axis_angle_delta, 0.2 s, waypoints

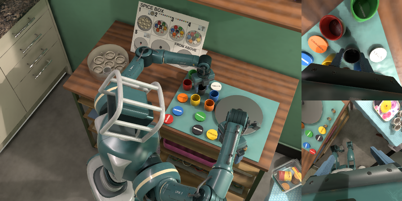R 351 -225 1132, 0 0 -100, 0 -100 0, 110. L 535 251 845, 0 0 -100, 99 -13 0, 47. Base. Camera -147 -690 2348, 22 54 -81, 90 -43 -4

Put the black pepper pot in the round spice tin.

right position: 0.0 0.0 0.0
left position: 0.1 0.0 2.1; rotation: -0.42 -0.90 -0.12 0.3; gripper: 3.7
